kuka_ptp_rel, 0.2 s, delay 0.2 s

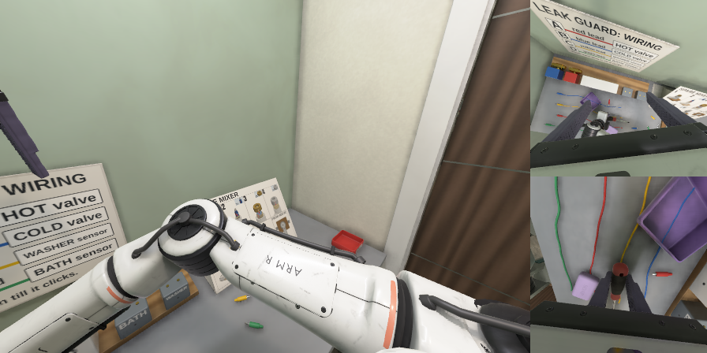R joints 96 -14 -116 70 -76 83 -7, 418 50 33, -1 -27 -96, 100 -6 1, 33. L joints 123 7 -79 48 97 -106 65, 567 63 459, 31 -8 -95, 33 -93 19, 128. Torso joints 395. Base. Camera 136 -66 556, 66 -67 -33, -71 -70 0

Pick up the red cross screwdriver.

R: PTP_REL {A1 4.35, A2 5.77, A3 2.75, A4 6.29, A5 1.43, A6 1.22, A7 0.02}
R: GRIP(0.2)
